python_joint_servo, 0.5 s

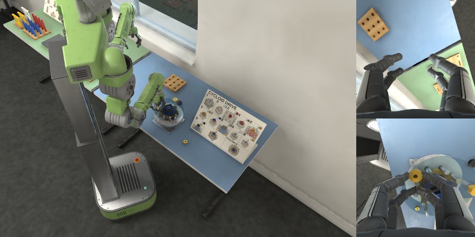R joints -50 -9 34 71 140 118 164, 325 97 141, 0 -1 -100, 89 45 -1, 21, tips 19 -18 147, 18 19 147, -18 7 143, -18 -6 143. L joints 58 -27 87 57 113 156 51, 282 520 349, 1 0 -100, -100 6 -1, 56, tips 19 36 146, 18 -36 146, -18 -36 146, -18 36 146. Torso joints 847. Base. Camera 17 -1002 1462, 24 58 -78, 94 -34 4
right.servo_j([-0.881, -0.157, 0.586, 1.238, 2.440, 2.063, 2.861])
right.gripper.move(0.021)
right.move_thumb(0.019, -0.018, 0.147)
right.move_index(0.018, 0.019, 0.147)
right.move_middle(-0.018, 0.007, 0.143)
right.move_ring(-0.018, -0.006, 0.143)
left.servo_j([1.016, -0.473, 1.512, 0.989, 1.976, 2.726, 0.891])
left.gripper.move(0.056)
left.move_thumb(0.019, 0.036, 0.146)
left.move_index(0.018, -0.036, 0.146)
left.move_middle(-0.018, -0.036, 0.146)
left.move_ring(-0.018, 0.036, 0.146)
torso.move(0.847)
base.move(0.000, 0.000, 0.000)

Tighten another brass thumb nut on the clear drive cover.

right.servo_j([-0.886, -0.131, 0.636, 1.140, 2.464, 2.020, 2.023])
right.gripper.move(0.030)
right.move_thumb(0.019, -0.024, 0.147)
right.move_index(0.018, 0.025, 0.147)
right.move_middle(-0.018, 0.014, 0.144)
right.move_ring(-0.018, -0.012, 0.144)
left.servo_j([1.016, -0.472, 1.510, 0.989, 1.976, 2.726, 0.892])
